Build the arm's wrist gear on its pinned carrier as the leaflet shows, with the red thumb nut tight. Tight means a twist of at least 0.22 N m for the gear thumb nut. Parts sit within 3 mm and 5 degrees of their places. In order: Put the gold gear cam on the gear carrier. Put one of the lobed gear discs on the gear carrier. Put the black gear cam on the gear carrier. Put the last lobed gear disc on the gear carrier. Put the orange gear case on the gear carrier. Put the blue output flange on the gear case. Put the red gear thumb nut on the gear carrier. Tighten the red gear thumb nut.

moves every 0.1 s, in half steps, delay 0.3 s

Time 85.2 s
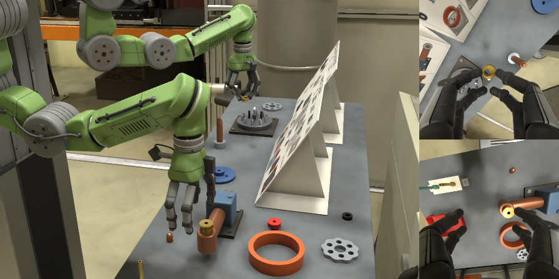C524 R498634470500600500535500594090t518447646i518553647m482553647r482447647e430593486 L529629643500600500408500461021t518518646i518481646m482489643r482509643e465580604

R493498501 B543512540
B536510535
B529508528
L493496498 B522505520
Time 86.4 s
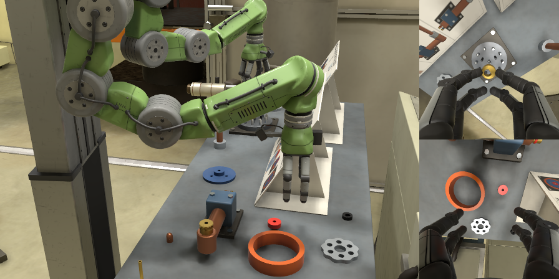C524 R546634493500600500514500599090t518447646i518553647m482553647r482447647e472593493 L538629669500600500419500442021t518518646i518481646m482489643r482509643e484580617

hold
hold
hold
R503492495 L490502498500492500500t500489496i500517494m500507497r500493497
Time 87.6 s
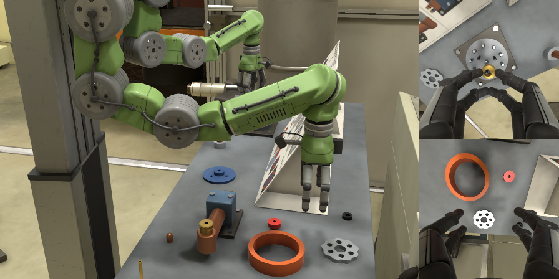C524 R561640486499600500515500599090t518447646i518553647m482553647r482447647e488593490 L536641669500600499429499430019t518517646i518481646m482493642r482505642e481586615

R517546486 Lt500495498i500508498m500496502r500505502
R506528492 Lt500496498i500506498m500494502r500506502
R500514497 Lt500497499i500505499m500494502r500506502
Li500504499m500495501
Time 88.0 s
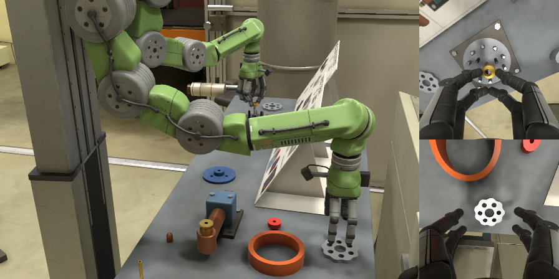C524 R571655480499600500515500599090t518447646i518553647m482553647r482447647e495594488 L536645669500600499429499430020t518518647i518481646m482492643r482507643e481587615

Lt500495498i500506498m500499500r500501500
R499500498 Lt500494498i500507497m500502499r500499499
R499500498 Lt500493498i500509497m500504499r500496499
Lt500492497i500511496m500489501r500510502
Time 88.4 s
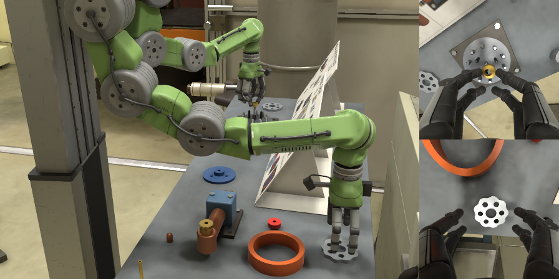C524 R572658479500600500516500599090t518447646i518553647m482553647r482447647e495595488 L536645670500600500429500430022t518518647i518480647m482486645r482513645e481587615

Lm500483503r500517503
Lm500479504r500521504
Lt500493498m500479503r500521503
Lm500479501r500521502
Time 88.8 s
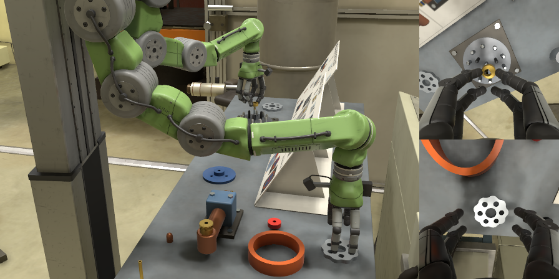C524 R572658479500600500516500599090t518447646i518553647m482553647r482447647e495595488 L536645670500600500429500430020t518517647i518481646m482482645r482516646e481587615

Lm500480499r500521499
Lm500482498r500518498
Lm500488498r500513498
Lr500508498
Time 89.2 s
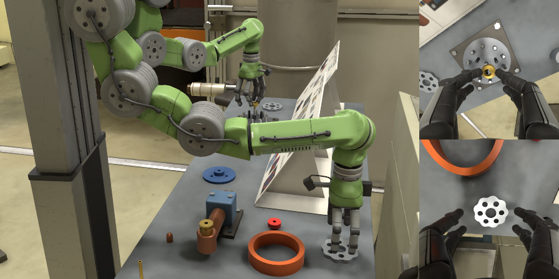C524 R572658479500600500516500599090t518447646i518553647m482553647r482447647e495595488 L536645670500600500429500430020t518517647i518481646m482456649r482543649e481587615

hold
hold
L498500501
L498500504
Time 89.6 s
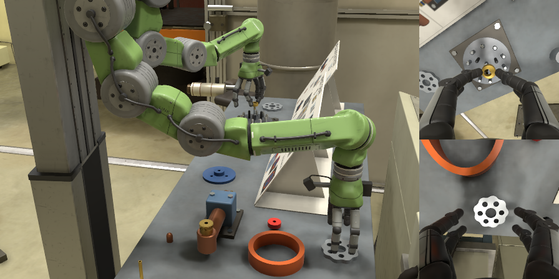C524 R572658479500600500516500599090t518447646i518553647m482553647r482447647e495595488 L536645670500600500429500430020t518517647i518481646m482442647r482558647e481587615

L498498504
L500498503502502499500
L498498501
hold
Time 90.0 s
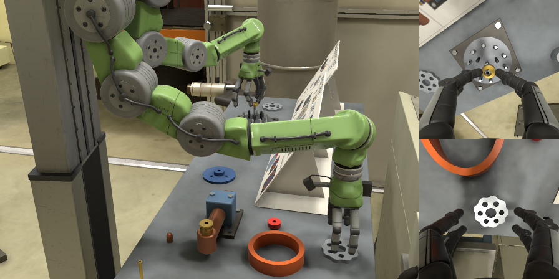C524 R572658479500600500516500599090t518447646i518553647m482553647r482447647e495595488 L536646670500600500429499430020t518517647i518481646m482441647r482559646e481587616

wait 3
L497500497
hold
L497502497
L497504497
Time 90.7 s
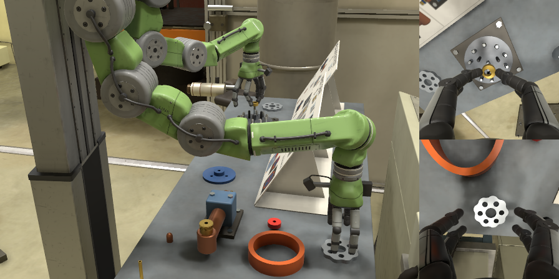C524 R572658479500600500516500599090t518447646i518553647m482553647r482447647e495595488 L536646671500600500428500431020t518517647i518481646m482441647r482559646e481587615

L499508498
L499510498
L499508498
L499508498
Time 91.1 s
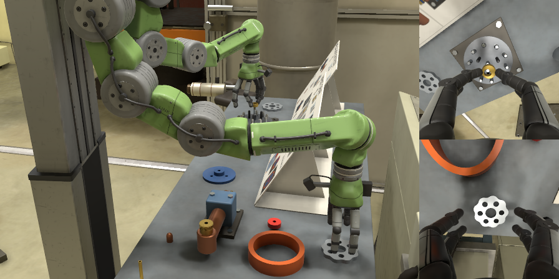C524 R572658479500600500516500599090t518447646i518553647m482553647r482447647e495595488 L536647670500600500428500431020t518517647i518481646m482441647r482559646e481588615

L497508500
L497508500
L499508498
L497510497
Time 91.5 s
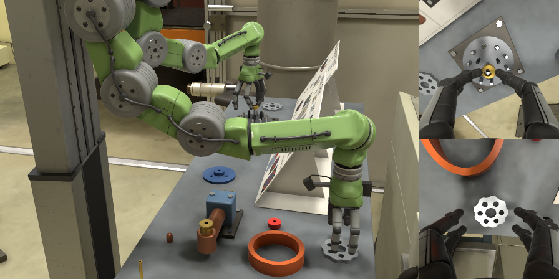C524 R572658479500600500516500599090t518447646i518553647m482553647r482447647e495595488 L536649670500600500428500431020t518517647i518481646m482441647r482559646e481589615

L497508497
L497508500
L497508500
L497510500
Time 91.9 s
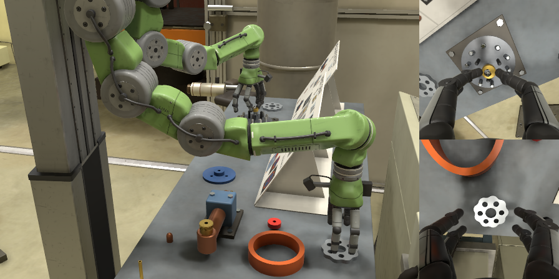C524 R572658479500600500516500599090t518447646i518553647m482553647r482447647e495595488 L536652670500600500428500431020t518517647i518481646m482441647r482559646e481590615

L499510498
L499508498
L499508498
L497510500
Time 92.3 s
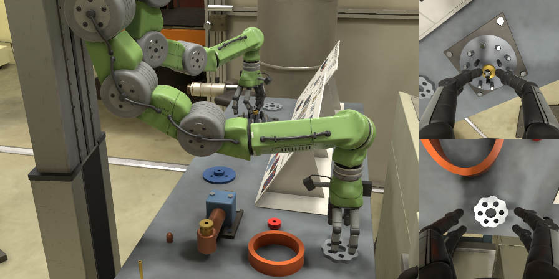C524 R572658479500600500516500599090t518447646i518553647m482553647r482447647e495595488 L536654671500600500428500431020t518517647i518481646m482441647r482559646e481590615

L496510498
L499508498
L499508498
L499510498
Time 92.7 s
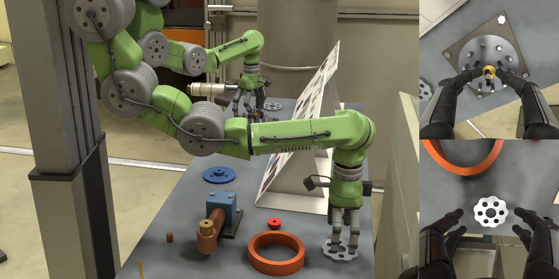C524 R572658479500600500516500599090t518447646i518553647m482553647r482447647e495595488 L536656671500600500428500431020t518518647i518481646m482441647r482559646e481591615

L499510498
L499508498
L499508498
L499506498
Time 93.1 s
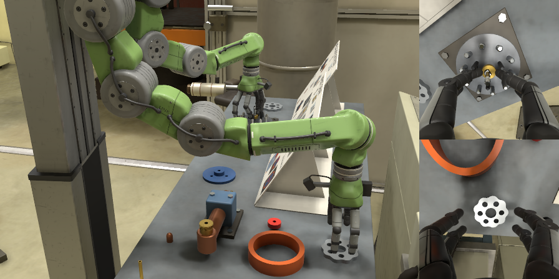C524 R572658479500600500516500599090t518447646i518553647m482553647r482447647e495595488 L536659671500600500428500431020t518518647i518481646m482441647r482559646e481592616

hold
hold
hold
hold
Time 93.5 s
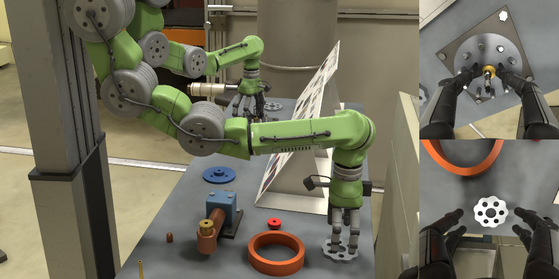C524 R572658479500600500516500599090t518447646i518553647m482553647r482447647e495595488 L536660671500600500428500431020t518518647i518481646m482441647r482559646e481592616

L497500500
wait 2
Lt500509500i500492500
Lt500520499i500487500
Lt500519498i500488499
Lt500520497i500486500
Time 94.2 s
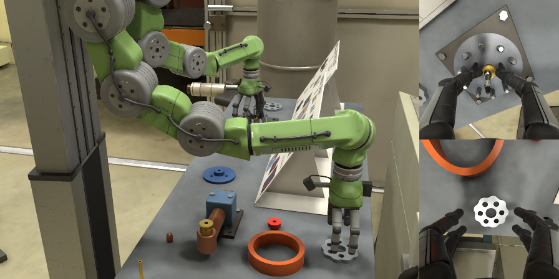C524 R572658479500600500516500599090t518447646i518553647m482553647r482447647e495595488 L536660671500600500428500431021t518518647i518481646m482441647r482559646e481592616

Li500483501
Lt500514503i500481503
Lt500511504i500485503
Li500488503
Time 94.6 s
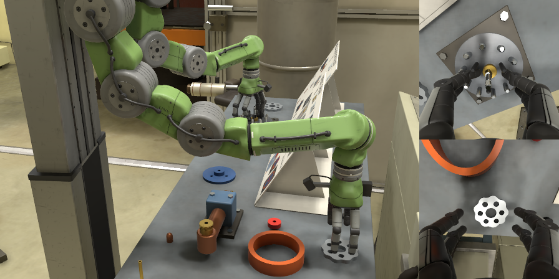C524 R572658479500600500516500599090t518447646i518553647m482553647r482447647e495595488 L537660671501600500428501430040t519532643i518476644m482441647r482559646e481592616

Li500491503
L495508497
hold
hold
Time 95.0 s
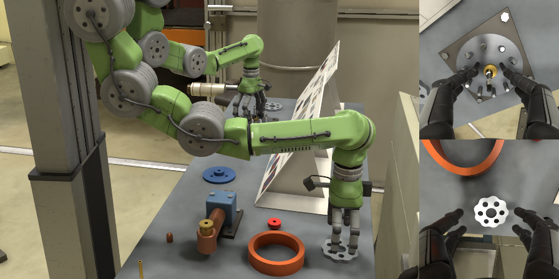C524 R572658479500600500516500599090t518447646i518553647m482553647r482447647e495595488 L536659671501600500428501430043t519532646i518473646m482441647r482559646e482592616

L493502495
L493492495
L493468495
L495444497i500505498
L493428498t500509501i500509497
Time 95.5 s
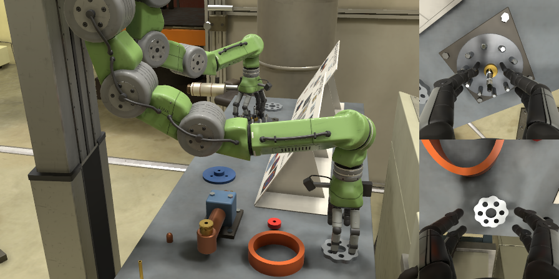C524 R572658479500600500516500599090t518447646i518553647m482553647r482447647e495595488 L536659671501600500429501430044t519533646i518472647m482441647r482559646e481592616

L496426498t500504500i500507498
L497516497500500500500t500502500i500501500
hold
hold
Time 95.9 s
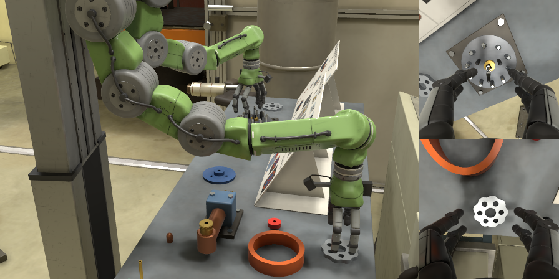C524 R572658479500600500516500599090t518447646i518553647m482553647r482447647e495595488 L536647671501600501428501430053t519544647i518475646m482441647r482559646e481587615

hold
hold
L496492498
L497482497500500500500
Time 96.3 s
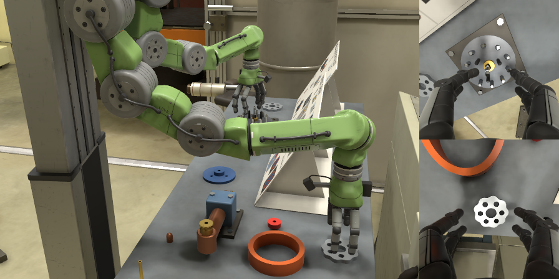C524 R572658479500600500516500599090t518447646i518553647m482553647r482447647e495595488 L536652671500600500428500430055t519545647i518474646m482441647r482559646e481589615

L499464498
L499454498
L499460498
L497474497498500501500
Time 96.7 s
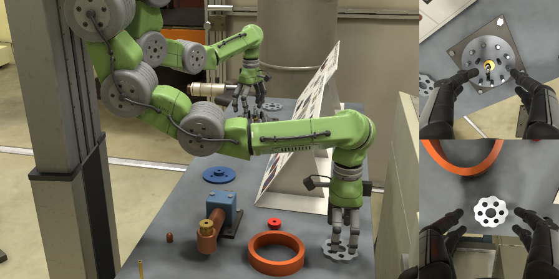C524 R572658479500600500516500599090t518447646i518553647m482553647r482447647e495595488 L536649671500600500428500430055t519545647i518474646m482441647r482559646e481588615

L496486498
hold
hold
L499498498
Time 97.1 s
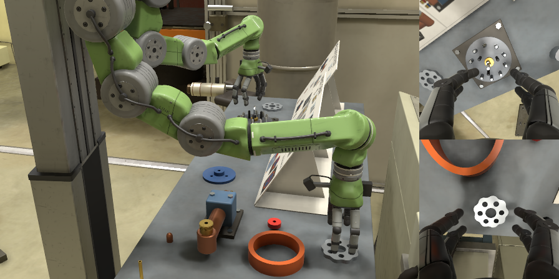C524 R572658479500600500516500599090t518447646i518553647m482553647r482447647e495595488 L536642671500600500428500431055t519545647i518474646m482441647r482559646e481585616

hold
R500504500500498500500
R503510503
R501524502500498500500
R498538501
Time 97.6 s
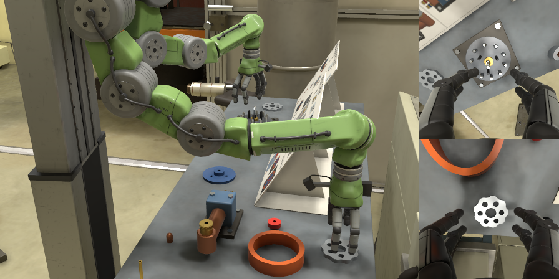C524 R572658479500600500515500599090t518447646i518553647m482553647r482447647e495595488 L536642671500600500428500430055t519545647i518474646m482441647r482559646e482585616

R497542500
R499536498
R499524498
R497512500
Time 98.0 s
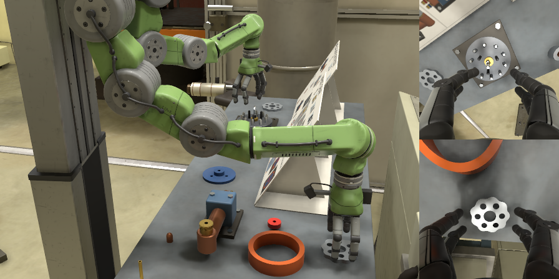C524 R573665480500600500514501599090t518447646i518553647m482553647r482447647e496596488 L536642671500600500428500430055t519545647i518474646m482441647r482559646e482585616

hold
R496504498
hold
hold
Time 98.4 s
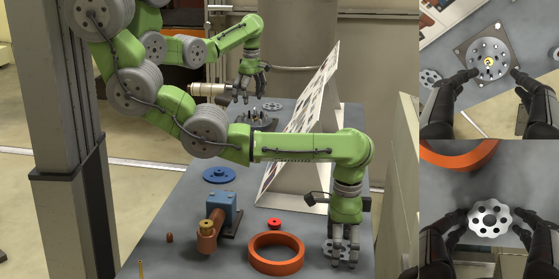C524 R573668480500600500514500599090t518447646i518553646m482553646r482447647e496597488 L536642671500600500428500430055t519545647i518474646m482441647r482559646e482585616

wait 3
R495504497t500508500i500494500m500494500r500506500
R493502498t500513500i500488500m500489500r500511500
R493504498t500512500i500487500m500488500r500512500
Ri500488500m500488500r500512500
Rt500497500i500496500m500496500r500504500
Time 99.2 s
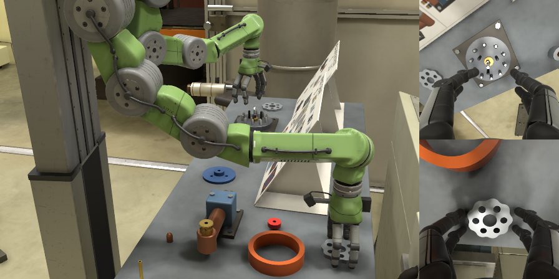C524 R573668480500600500514500599079t518454647i518549646m482549646r482451646e496597488 L536642671500600500428500430055t519545647i518474646m482441647r482559646e482585616

Rt500504499i500486499m500487499r500511499
Rt500512499i500476497m500477497r500521497
Rt500514499i500476497m500476497r500523497
Rm500478497
Rr500523497
hold
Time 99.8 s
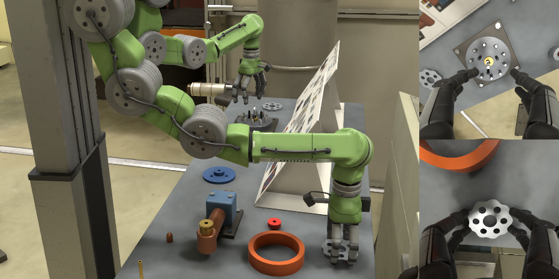C524 R573668480500600500514500599069t519458647i518542646m482542646r482458646e496597488 L536642671500600500428500430055t519545647i518474646m482441647r482559646e482585616

hold
R495502497
R495500497
R495496497
R496490498
R499480498
R499456498
R497434500
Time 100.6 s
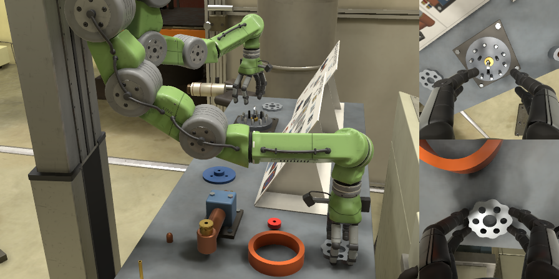C524 R572668480500600500514500599068t519457647i518542646m482541646r482458646e495597488 L536642671500600500428500430055t519545647i518474646m482441647r482559646e482585616

R497416503
R491410508
R475408520501504502500
R455408537501510502500
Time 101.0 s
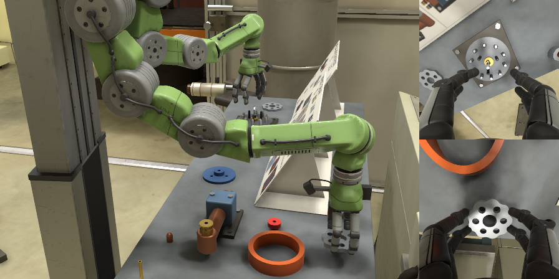C524 R572656480501600500514500599068t519457647i518542646m482541646r482457646e495595488 L536642671500600500428500430055t519545647i518474646m482441647r482559646e481585616

R435408559500524500500
R419410578500540500500
R401414577501552502500
R390422571503560503500
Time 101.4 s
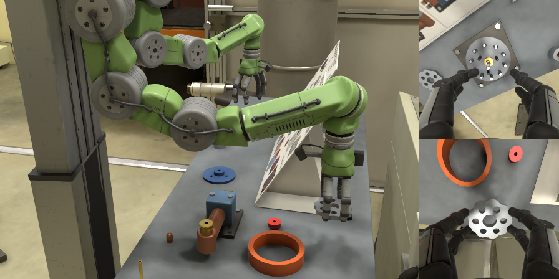C524 R564637487501600500523500597068t519457647i518542646m482541646r482457646e488593491 L536642670500600500428500430055t519545647i518474646m482441647r482559646e481585616

R394444573501564504500
R406466581501562504500
R426486590501556504500
R453496596503546503500
